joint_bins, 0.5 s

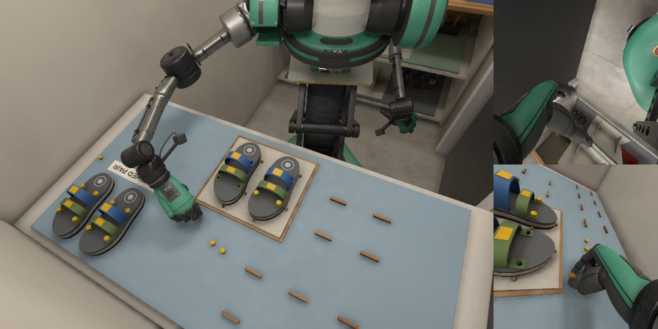R joints 72 54 -56 64 103 -72 -43, 598 -335 870, -13 12 -98, 68 73 0, 2, tips 15 34 125, 16 58 126, 7 44 71, -10 40 63, -21 39 57. L joints -51 -2 4 134 -19 -101 43, 12 275 653, -77 -19 -61, -25 -78 57, 96, tips 15 12 123, 21 -106 124, 4 -106 125, -13 -107 122, -28 -104 102. Torso joints 213. Base. Camera 925 -57 1596, -55 -19 -81, -18 98 -10

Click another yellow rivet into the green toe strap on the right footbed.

130 128 129 128 127 125 129 0 128 126 129 128 130 128 128 128 126 128 129 127 128 129 127 128 128 128 128 128 128 128 255 128 128 128 128 128 128 128 128 128 128 128 128 128 128 128 128 128 128 128
